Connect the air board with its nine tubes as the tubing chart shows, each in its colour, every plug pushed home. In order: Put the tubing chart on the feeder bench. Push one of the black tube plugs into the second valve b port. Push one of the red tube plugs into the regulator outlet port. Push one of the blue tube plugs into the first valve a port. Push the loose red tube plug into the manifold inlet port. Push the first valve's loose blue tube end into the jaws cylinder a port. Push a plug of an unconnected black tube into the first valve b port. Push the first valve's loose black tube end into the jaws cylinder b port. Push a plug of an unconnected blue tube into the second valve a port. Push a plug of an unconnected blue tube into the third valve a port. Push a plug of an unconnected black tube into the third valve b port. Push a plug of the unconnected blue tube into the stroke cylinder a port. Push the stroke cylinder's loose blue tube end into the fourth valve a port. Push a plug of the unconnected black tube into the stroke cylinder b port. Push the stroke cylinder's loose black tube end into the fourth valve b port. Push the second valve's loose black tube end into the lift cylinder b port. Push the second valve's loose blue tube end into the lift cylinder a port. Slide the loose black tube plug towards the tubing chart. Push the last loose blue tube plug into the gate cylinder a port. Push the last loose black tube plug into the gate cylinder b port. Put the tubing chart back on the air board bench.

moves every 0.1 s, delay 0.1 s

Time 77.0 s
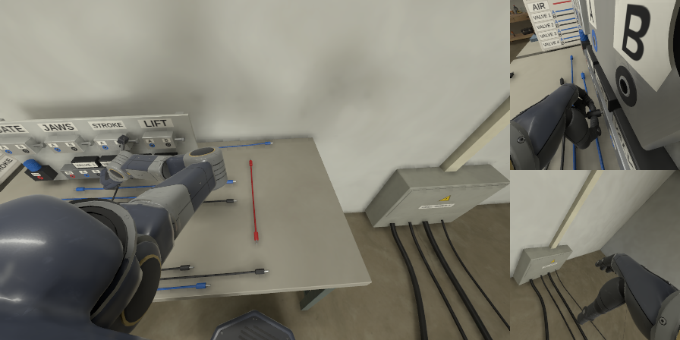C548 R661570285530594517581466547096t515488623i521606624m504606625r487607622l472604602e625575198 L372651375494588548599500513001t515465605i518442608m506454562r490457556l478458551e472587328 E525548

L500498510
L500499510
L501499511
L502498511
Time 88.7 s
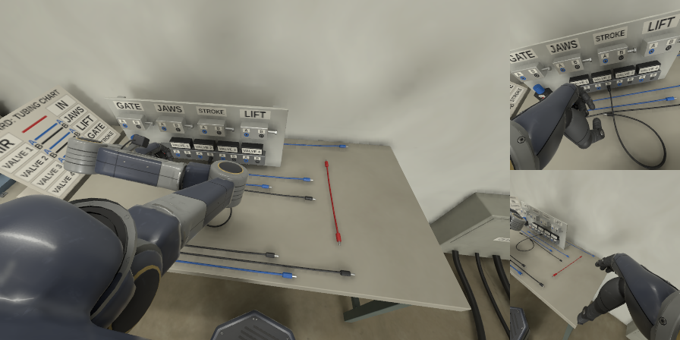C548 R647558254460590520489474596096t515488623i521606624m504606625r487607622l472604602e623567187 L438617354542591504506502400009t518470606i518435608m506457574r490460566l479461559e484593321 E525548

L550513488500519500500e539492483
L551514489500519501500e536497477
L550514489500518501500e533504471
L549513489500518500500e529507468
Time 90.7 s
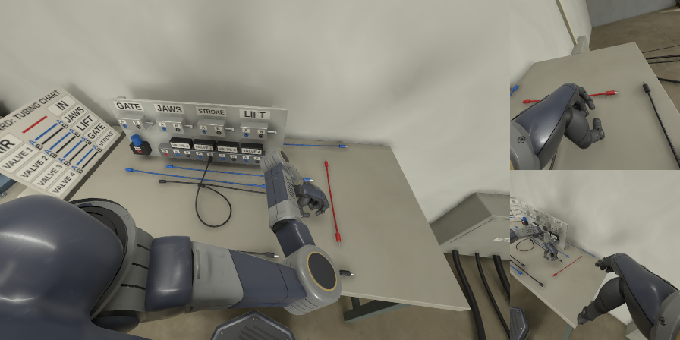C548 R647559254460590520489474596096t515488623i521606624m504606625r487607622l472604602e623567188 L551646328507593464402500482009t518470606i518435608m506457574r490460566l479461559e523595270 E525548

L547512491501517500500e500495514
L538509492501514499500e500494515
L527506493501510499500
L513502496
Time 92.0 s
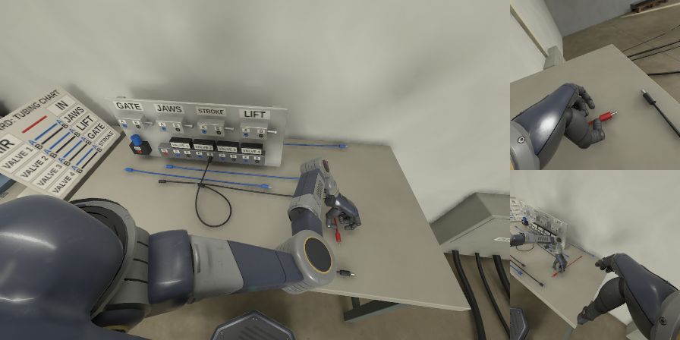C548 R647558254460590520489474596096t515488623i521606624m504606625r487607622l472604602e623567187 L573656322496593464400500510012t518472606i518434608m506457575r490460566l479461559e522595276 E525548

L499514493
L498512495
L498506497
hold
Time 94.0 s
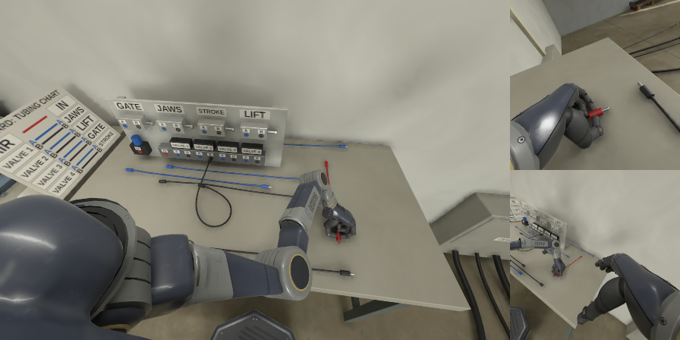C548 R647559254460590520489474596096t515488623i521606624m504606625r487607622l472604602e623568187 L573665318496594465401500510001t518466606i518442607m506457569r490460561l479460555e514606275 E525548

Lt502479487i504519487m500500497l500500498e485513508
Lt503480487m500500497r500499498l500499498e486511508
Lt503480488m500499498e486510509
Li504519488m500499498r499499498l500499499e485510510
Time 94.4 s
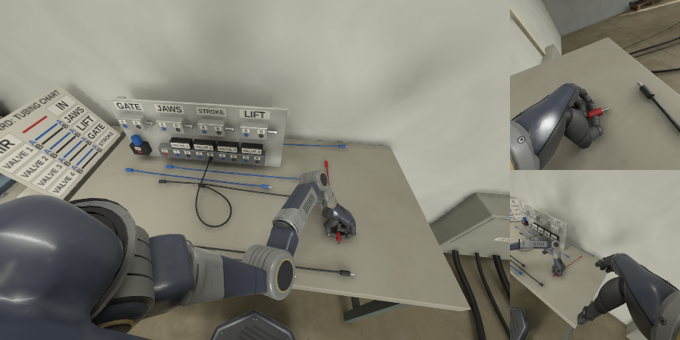C548 R647559254460590520489474596096t515488623i521606624m504606625r487607622l472604602e623568187 L573665318496594465401499510000t518465605i519442607m507457565r491460558l479460552e508612278 E525548

Le485508511
Le486507511
Lm500499499r500498499l500499499e487506512
Le487505512
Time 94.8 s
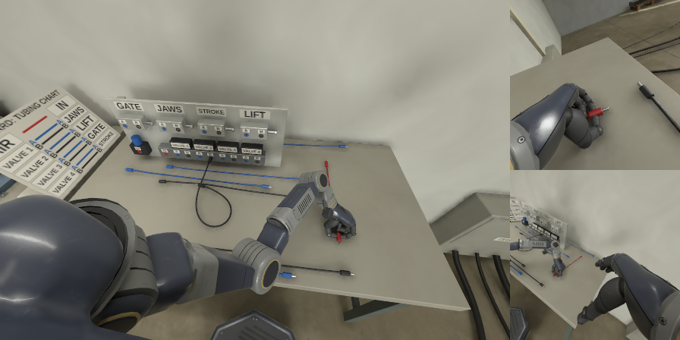C548 R647559254460590520489474596096t515488623i521606624m504606625r487607622l472604602e623567188 L573665318496594465401500510001t518465605i519442607m507456563r490459557l478459551e501616282 E525548

Le487503513
Le487502513
Le488502514
Le488501514
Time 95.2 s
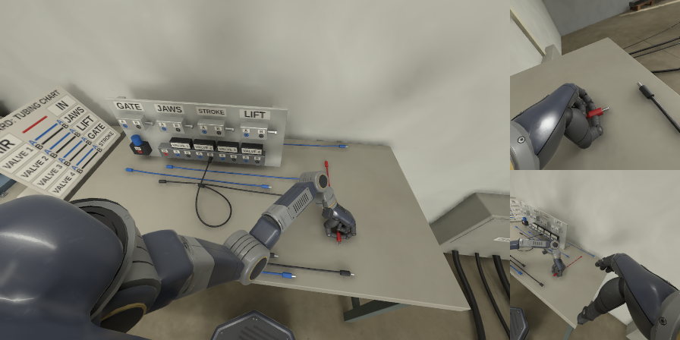C548 R647559254460590520489474596096t515488623i521606624m504606625r487607622l472604602e623568187 L573665318496594465401500510001t518465605i519442607m506455562r490457556l478458551e495618287 E525548

Le488500514
Le489498514
Le489497515
Le490497515
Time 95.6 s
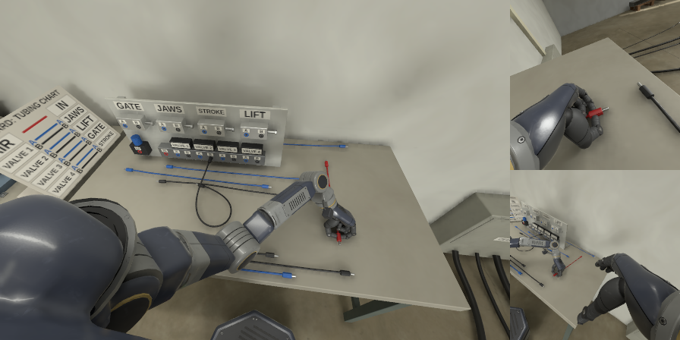C548 R647558254460590520489474596096t515488623i521606624m504606625r487607622l472604602e623567187 L573665318496594465401500510001t518465605i519442607m506455562r490457556l478458551e489618293 E525548

Le490496515
Le491494516
Le491493516
Le492493516
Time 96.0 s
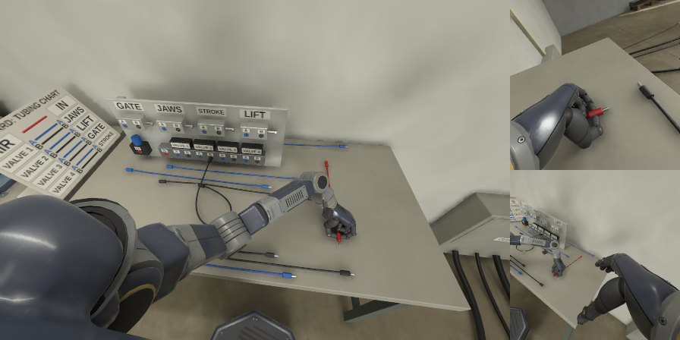C548 R647559254460590520489474596096t515488623i521606624m504606625r487607622l472604602e623568187 L573665318496593465401500510001t518465605i519442607m506455562r490457556l478458551e484616299 E525548

Le493492516
Le493490516
L499495500498500500500e497490514
L499487500494500500500e502491510
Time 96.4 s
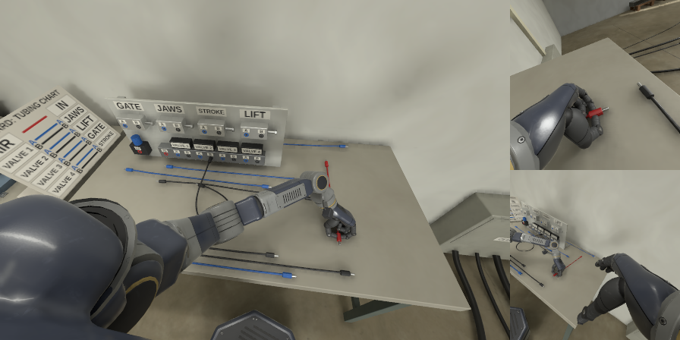C548 R647558254460590520489474596096t515488623i521606624m504606625r487607622l472604602e623567187 L573665318496593464401500510001t518465605i519442607m506455562r490457556l478458551e480613306 E525548

L500473502491498500500t502484491i503516491
L500461503489495499500t502488494i502512494m500500499r500499499l500499499
L499452505489493498500t502492496i502509496
L498448507489492498500i502509495
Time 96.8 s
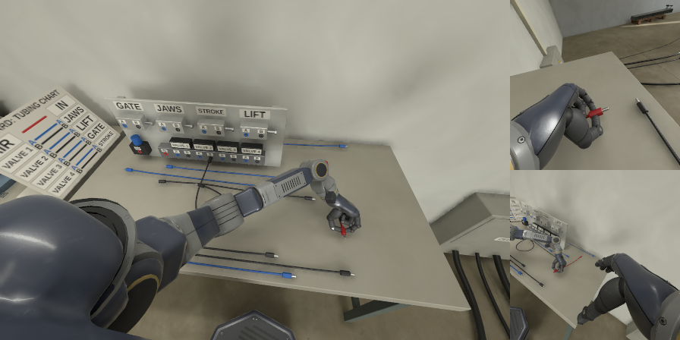C548 R647558254460590520489474596096t515488623i521606624m504606625r487607622l472604602e623567187 L573651318499587451400501505002t518465605i518442608m506455562r490457555l478457550e480610310 E525548

L499447508489491498500m500500501l500501500
L501446509489491498500t501489494i502511493l500501501e499488512
L502447508489492499500t500491496i501509495
L502447509489492499500t501491496
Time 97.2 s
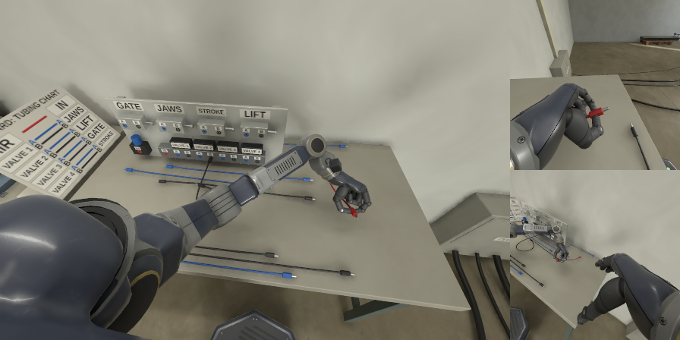C548 R647558254460590520489474596096t515488623i521606624m504606625r487607622l472604602e623567187 L574627322509578438401504491002t519465605i520442608m506455562r490457555l478458550e478607314 E525548

L502448508489491498500
L501448507490491498500r499500501l501500500
L499448507490491498500
L497448509489490498500e498487510
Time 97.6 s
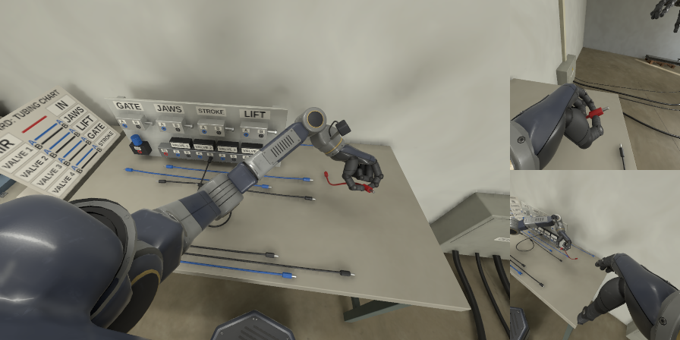C548 R647558254460590520489474596096t515488623i521606624m504606625r487607622l472604602e623567187 L576603325520567428403504477002t519466606i518442608m506455562r490457556l478458551e479601317 E525548

L491451511489488498500e492490509
L483452512491486497500
L475457513492485497500
L467465514493484498500
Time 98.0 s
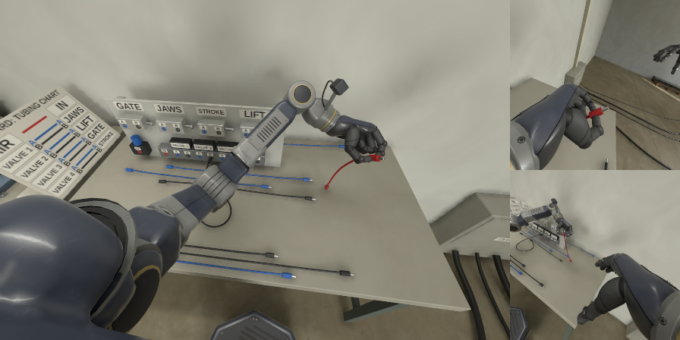C548 R647559254460590520489474596096t515488623i521606624m504606625r487607622l472604602e623568187 L571581330537554425410502457002t519466606i518442608m506455562r489457556l478458551e476598321 E525548

L460472515495483498500
L454478516497482499500t501490495i502510494
L450483516498482499500t501488494i503512492e467510496
L448488515499483499500t501486493i503514491
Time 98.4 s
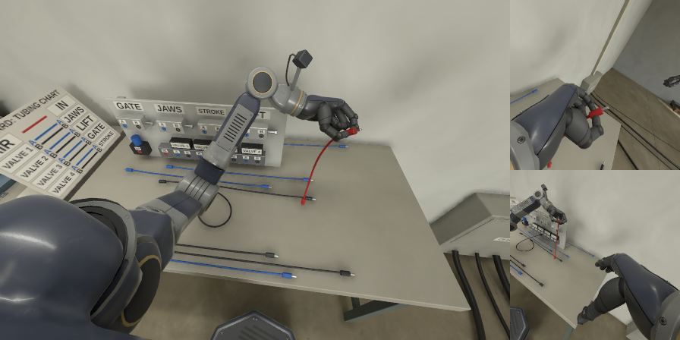C548 R647559254460590520489474596096t515488623i521606624m504606625r487607622l472604602e623568187 L557570337555549432422501437002t519466606i518442608m506455562r489457556l478458551e464602320 E525548

L447490514500483500500t502484491i503516489
L448491514500483500500t502482490i501518488
L449492514500483500500t503480488i503519487
L449492514500483500500
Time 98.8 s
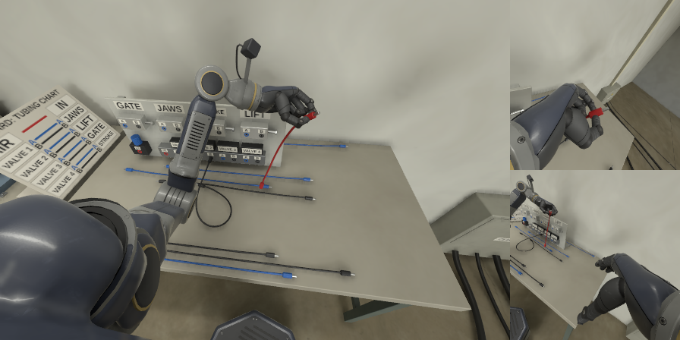C548 R647558254460590520489474596096t515488623i521606624m504606625r487607622l472604602e623567187 L532565346574547453446501416002t518465605i519443607m506455562r489457556l478458551e451606317 E525548

L448491514500483500500
L448489514500483500500e476498494
L448488514500483500500e475496495
L447488513500483500500t503482490i504518488
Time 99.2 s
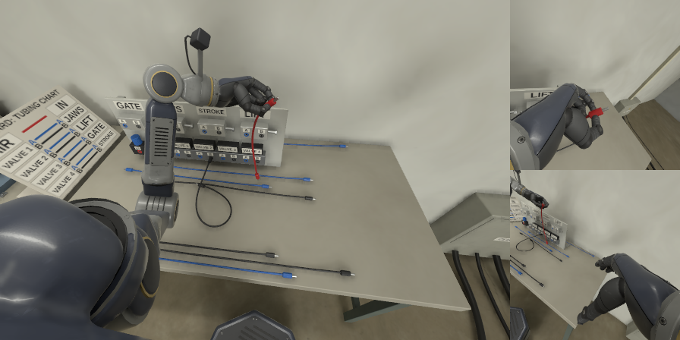C548 R647558254460590520489474596096t515488623i521606624m504606625r487607622l472604602e623567187 L512561352584547472468501405001t518465605i519442607m506455562r489457556l478458551e440608313 E525548

L446490512500483500500t502485493i502515491r500500499
L447494512500482500500t502483491i503517489
L448497510500482500500t503481489i504518488
L448499507500482500500t503480488i503520486
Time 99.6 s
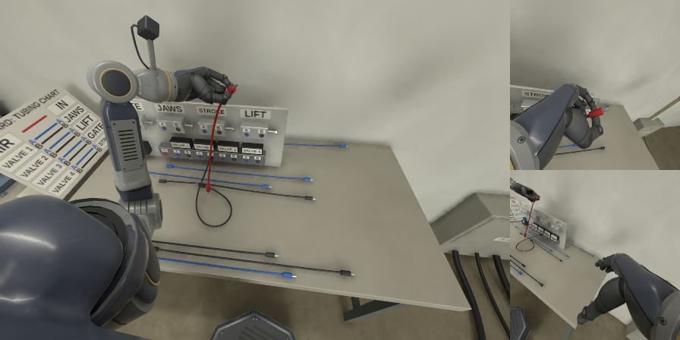C548 R647558254460590520489474596096t515488623i521606624m504606625r487607622l472604602e623567187 L486557360588547499498501400002t518465605i520442607m506455562r490457556l478458551e432607309 E525548

L448502505500482499500t503482490i503518488
L448505504500482499500t503481490e488507481
L448508502500482499500t503480489i505519487e489509479
L447510500501482499500t502484492i503516490
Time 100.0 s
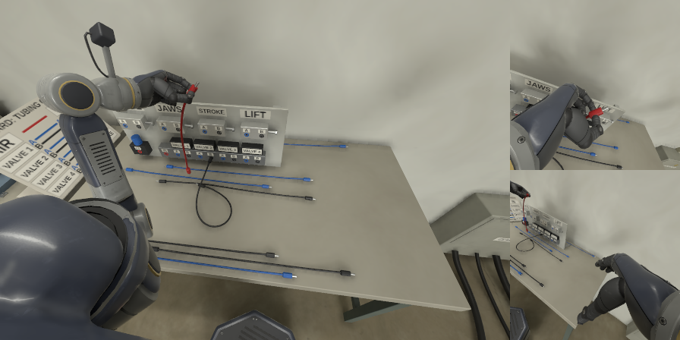C548 R647558254460590520489474596096t515488623i521606624m504606625r487607622l472604602e623568187 L463559364586546524526500404001t519465605i518442607m506455562r490457555l478458550e426610302 E525548

L447512498501482499500t502488495i503512493m500500499r500499499l500499499
L450514497500482499500t501491496i502510494
L452517497500483500500t501488494i502512493
L453519497500483500500t501488494l500501501
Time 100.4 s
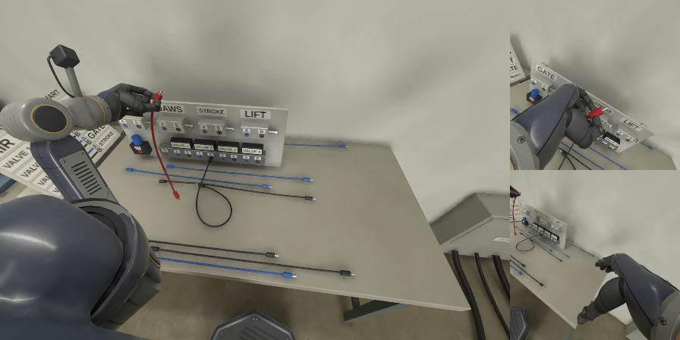C548 R647558254460590520489474596096t515488623i521606624m504606625r487607622l472604602e623567188 L440565364577544547552500415002t519466606i518442607m506455562r490456555l478457550e424615293 E525548

L454522499500483500500t501491496i502509495
L454525500499483500500t501489495i502511494m500500501r500501501
L456528502497484501500t502486493i503513492
L458531504495485502500t502484492i503515491l501500500e507508486
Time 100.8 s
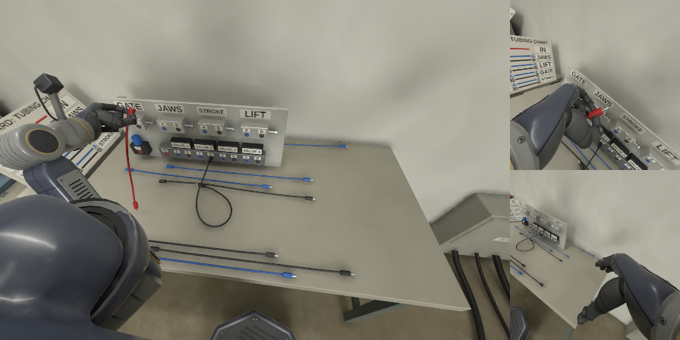C548 R648558254460590520489474596096t515488623i521606624m504606625r487607622l472604602e623567188 L419575365562545565572500431002t519466606i518442607m506455562r490457555l477458551e428621285 E525548

L462534506494486503500t502482490i504517489e507507488
L465538508493486503500t502480488i504518487e508507492
L469540511492487504500t502480488i504519487e508505495
L473540515491489504500
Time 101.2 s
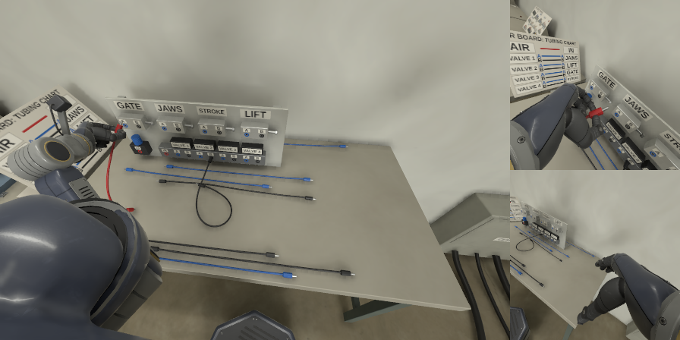C548 R648558254460590520489474596096t515488623i521606624m504606625r487607622l472604602e623567188 L401591368545554571585497448002t519465605i519442607m506455563r490457556l478458551e432625280 E525548

L476542516490490504500i504519487
L478544516489490505500
L484534512491492504500
L494515506
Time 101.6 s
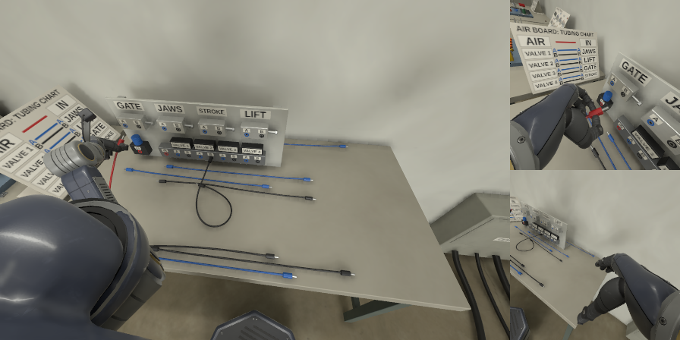C548 R648558254460590520489474596096t515488623i521606624m504606625r487607622l472604602e623567188 L391611375531567567592496462001t518465605i519442607m506455563r490457556l478458551e434626280 E525548

hold
L500499499t502484491i503516490
Lt501488494i502512493m500500499r500499499l500499499
Lt501492496i501509495
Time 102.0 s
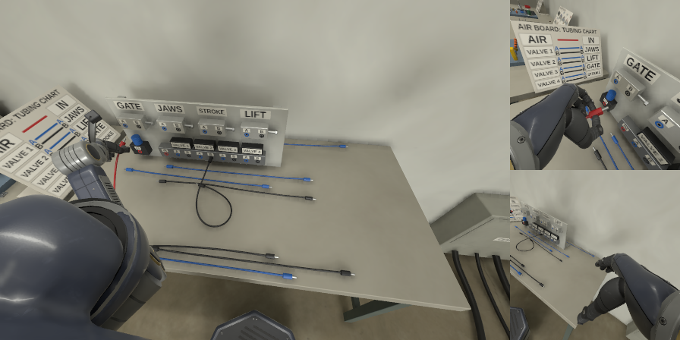C548 R647558254460590520489474596096t515488623i521606624m504606625r487607622l472604602e623567188 L390613376529568567593496463002t518465605i519442607m506455563r490457556l478458550e434626281 E525548

L493511504497497501500
L483529511493494503500l501501501
L478540516490492504500
L477543517489490504500t501490495i502510494m500500501r500501501
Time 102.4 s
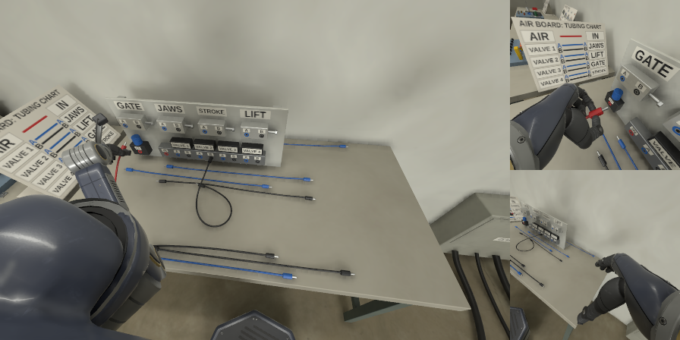C548 R647558254460590520489474596096t515488623i521606624m504606625r487607622l472604602e623567188 L385622379523574563595496469002t518466606i518442607m506455562r490456555l478458550e434625282 E525548

L478543517489490504500t502488494i503512493e493493512
L478544516489491505500t502486493i503514491
L481539518491492504500t502484491i502516489
L488531522494494503500t503482490i499518488
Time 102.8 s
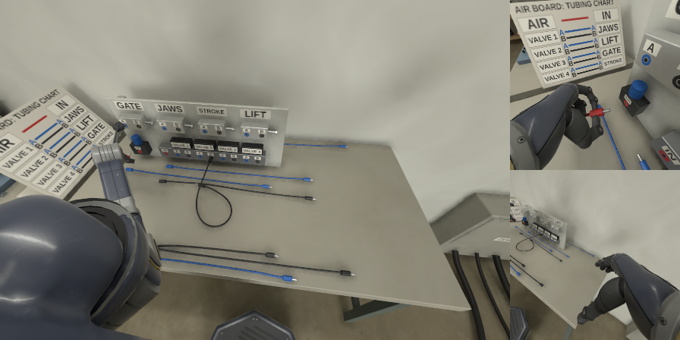C548 R647558254460590520489474596096t515488623i521606624m504606625r487607622l472604602e623567187 L375641387510585552599498483002t518465605i522443607m506455563r490457556l478458551e431622287 E525548

L494522523496496502500t504480488i502519486
L499515521i504519487
L501507515500499501500
hold
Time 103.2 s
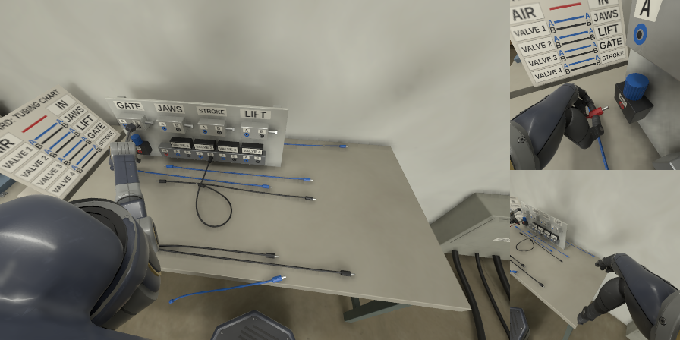C548 R647558254460590520489474596096t515488623i521606624m504606625r487607622l472604602e623567187 L373651396506588548599500488002t519465605i519443607m506455563r490457556l478458551e429616296 E525548

Lt502482490i504517489
L499500498t501486493i503513492m500500499r500499499l500499499
Lt501491496i502509495
Lt501492497i502508496
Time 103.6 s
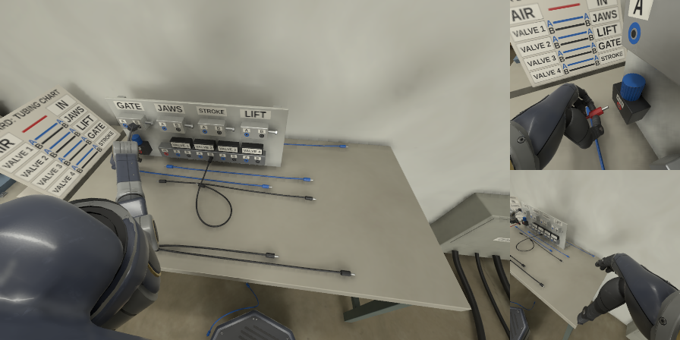C548 R647558254460590520489474596096t515488623i521606624m504606625r487607622l472604602e623567187 L373651397505587548599500488002t519465605i519443607m506455562r490457556l478458551e429615298 E525548

L500500500
Lt500491496i501509495m500500501l500500501
hold
hold
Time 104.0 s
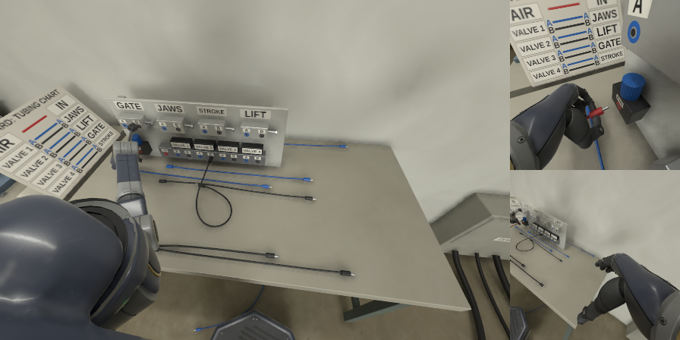C548 R647558254460590520489474596096t515488623i521606624m504606625r487607622l472604602e623567187 L373651397505587548599500488003t519466606i519442607m506455562r490456555l478458550e429615298 E525548

hold
hold
hold
hold
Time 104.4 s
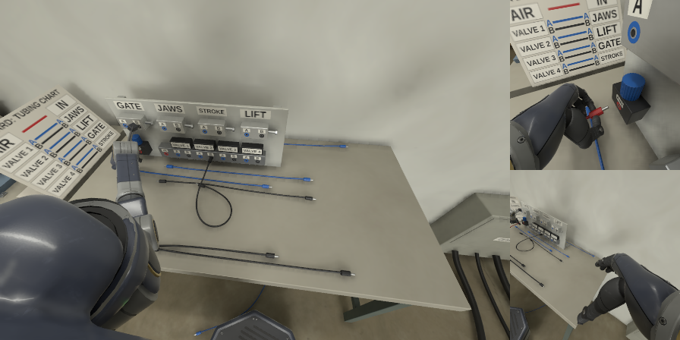C548 R647558254460590520489474596096t515488623i521606624m504606625r487607622l472604602e623567187 L373651397506587548599500488003t519466606i518442607m506455563r490456555l477457551e429615298 E525548

hold
hold
hold
hold
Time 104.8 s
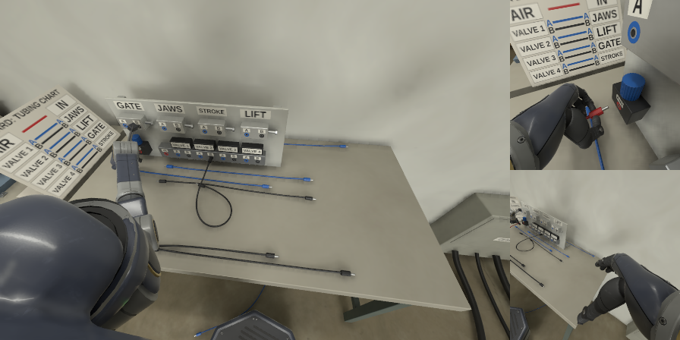C548 R647558254460590520489474596096t515488623i521606624m504606625r487607622l472604602e623567187 L373651397506587548599500488003t519466606i518442607m506455563r490456555l477457551e429615298 E525548

hold
L500502503
L501504508
L501505511
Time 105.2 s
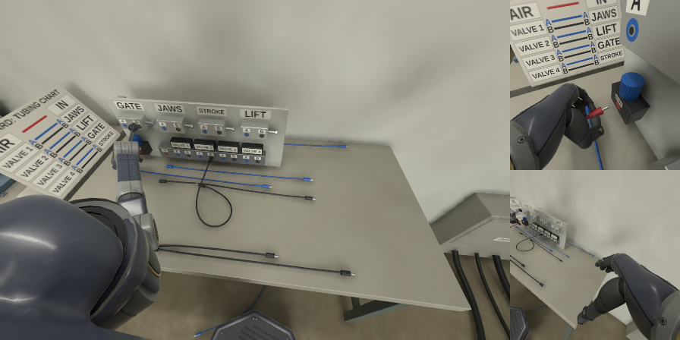C548 R647558254460590520489474596096t515488623i521606624m504606625r487607622l472604602e623567187 L373652398506588548599500488003t519466606i518442607m506455563r490456555l477457551e429615298 E525548

L501504510
L500502506
L500499504
L500499502
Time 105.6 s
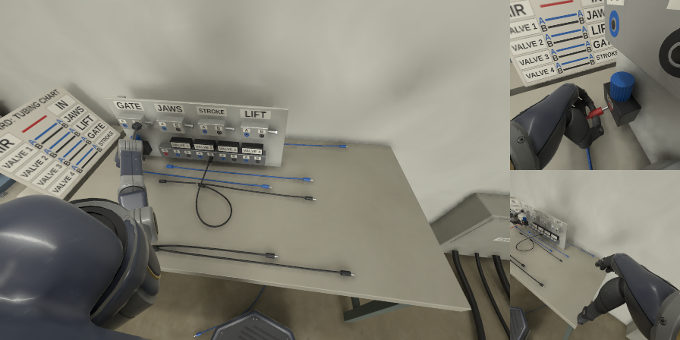C548 R647558254460590520489474596096t515488623i521606624m504606625r487607622l472604602e623567187 L374653402506588548599500488003t519466606i518442607m506455563r490456555l477457551e429612302 E525548

L500499502
L500499502
L500498503
L499497502
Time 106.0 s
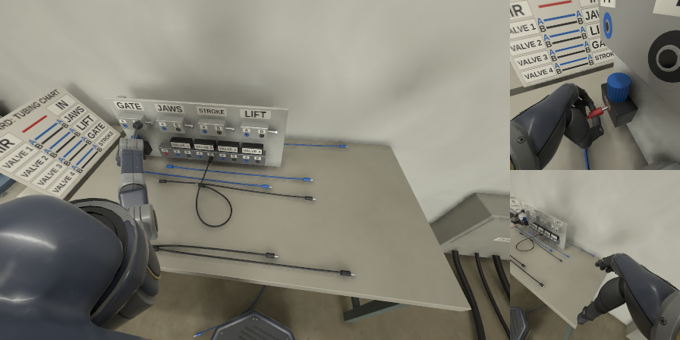C548 R647558254460590520489474596096t515488623i521606624m504606625r487607622l472604602e623567187 L374653404506588548599500488003t519466606i518442607m506455563r490456555l477457551e429611303 E525548

L500495502t501490495i502510495r500501501l501501500
L501494503t502487493i502512493
L501495503t502485492i503514492
L500496502t503483491i504516490
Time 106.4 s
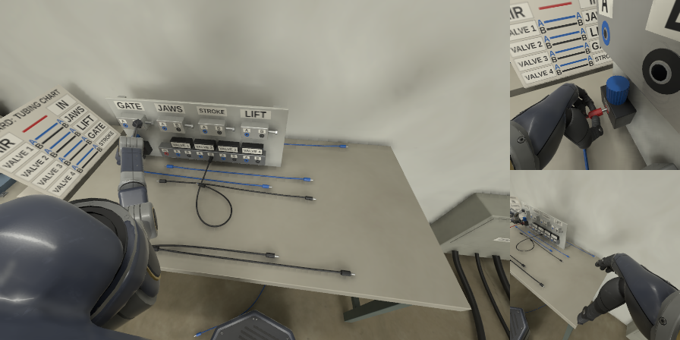C548 R647558254460590520489474596096t515488623i521606624m504606625r487607622l472604602e624567188 L374652404506588548599500488002t518466606i518442607m506455563r490457556l478458551e429611304 E525548

Lt503481489i504518488
Lt504480488i505519487
Li504519487
hold
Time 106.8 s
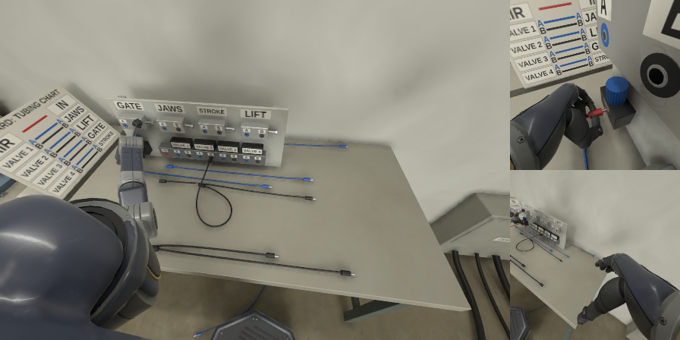C548 R648558254460590520489474596096t515488623i521606624m504606625r487607622l472604602e624567188 L374652404506588548599500488002t518465605i519443607m506455563r490457556l478458551e429610304 E525548

L501496502501501500500
hold
L501496503501501500500
L501496505
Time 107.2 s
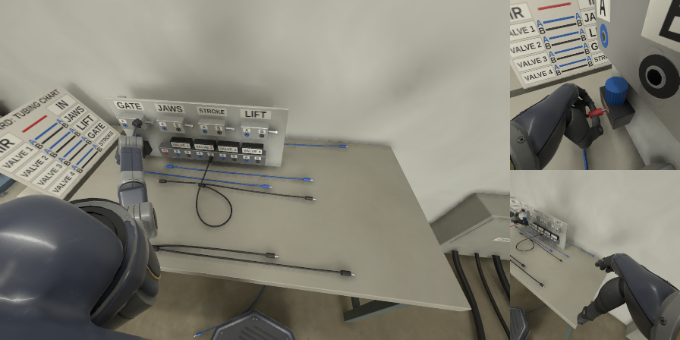C548 R648558254460590520489474596096t515488623i521606624m504606625r487607622l472604602e624567187 L374652405506588548599500488002t518465605i519442607m506455563r490457556l478458551e429610304 E525548

L501496507
L502495508
L503494510
L503494511
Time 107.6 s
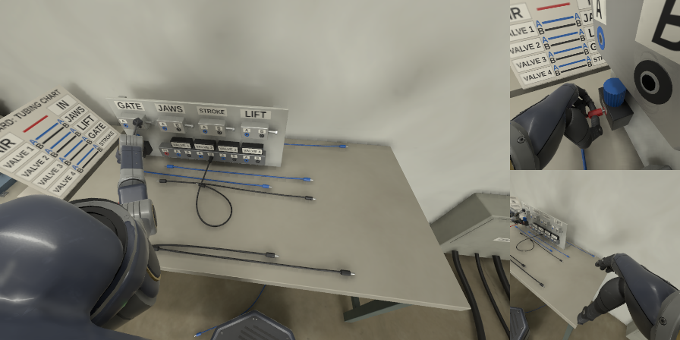C548 R648558254460590520489474596096t515488623i521606624m504606625r487607622l472604602e624567188 L374652406506588548599500488002t517465605i519442607m506455563r490457556l478458551e429609306 E525548

L502494510
L502495510t504480488
L502496510
L503497511
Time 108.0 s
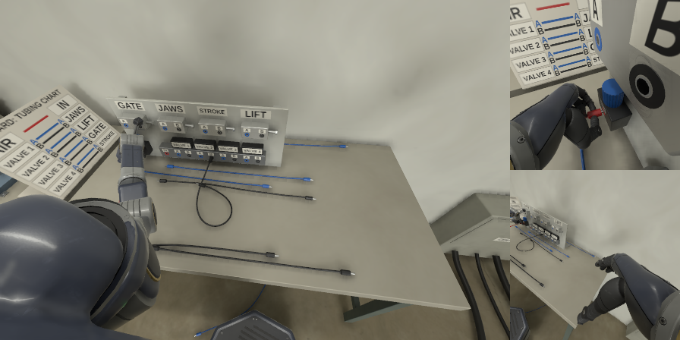C548 R648558254460590520489474596096t515488623i521606624m504606625r487607622l472604602e624567189 L374651407506588548599500488001t515465605i519442607m506455563r490457556l478458551e428608307 E525548

L504497511
L505496510
L504495510
L503495509
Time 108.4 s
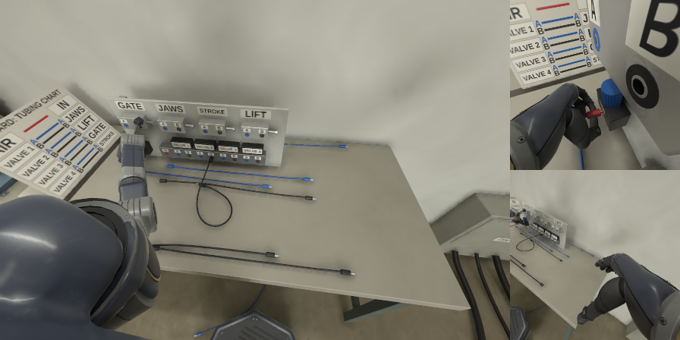C548 R648558254460590520489474596096t515488623i521606624m504606625r487607622l472604602e624567189 L374651408506588548599500488001t514464605i519442607m506455563r490457556l478458551e429608308 E525548

L501497505
L500498501
L500499501
L501499502
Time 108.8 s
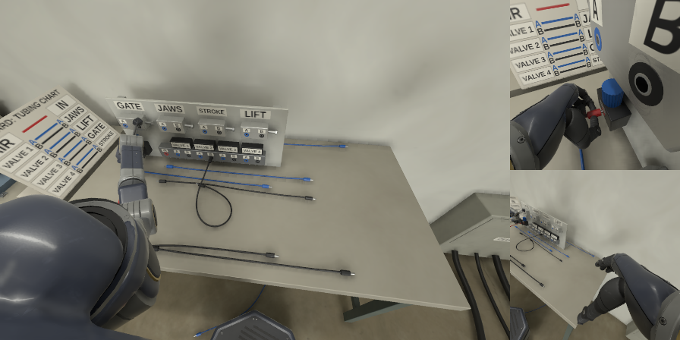C548 R648558254460590520489474596096t515488623i521606624m504606625r487607622l472604602e624567188 L374651406506587548599500488001t515465605i519442607m506455563r490457556l478458551e429609306 E525548

hold
L501499502500501500500
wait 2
L502498502500499500500
L503498502500497500500
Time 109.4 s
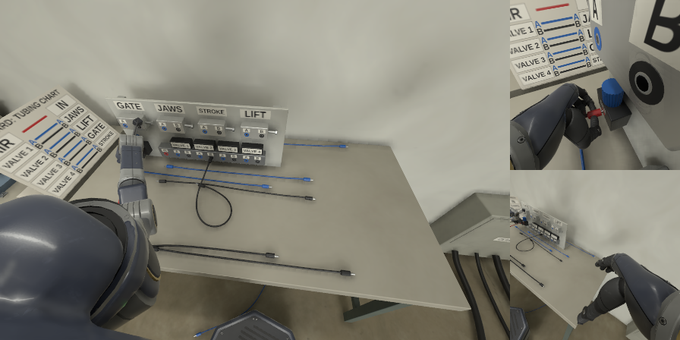C548 R648558254460590520489474596096t515488623i521606624m504606625r487607622l472604602e623567188 L374651406506587548599500487001t515465605i519442607m506455563r490457556l478458551e428609306 E525548

hold
L502498503
L502498504
L503498507
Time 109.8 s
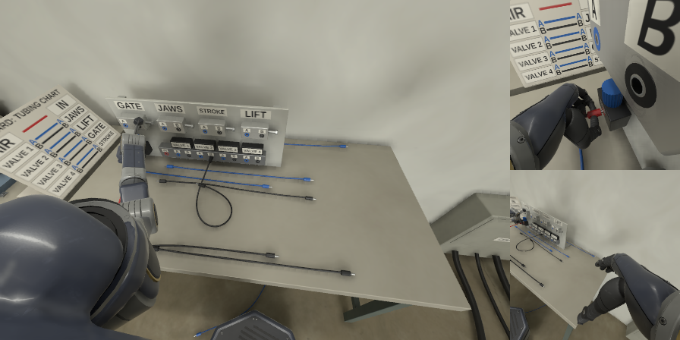C548 R648558254460590520489474596096t515488623i521606624m504606625r487607622l472604602e624567188 L374651406505588548600500491001t515465605i519442607m506455563r490457556l478458551e429609306 E525548

L503497509
L503496510
L503495510
L503494510
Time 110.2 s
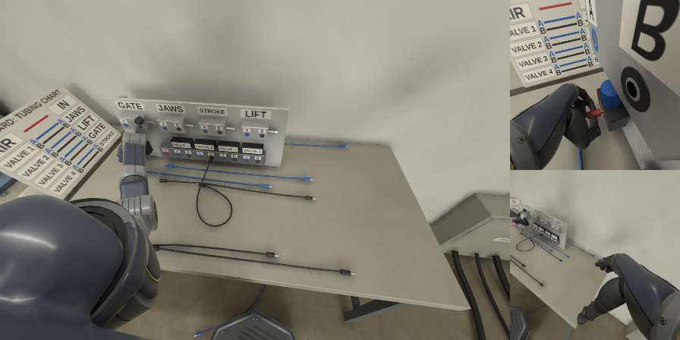C548 R648558254460590520489474596096t515488623i521606624m504606625r487607622l472604602e624567189 L374651408505588547600500491001t514464605i519442607m506455563r490457556l478458551e429607308 E525548

L502495510
L502496510
L502497510
L502499510
L503499510
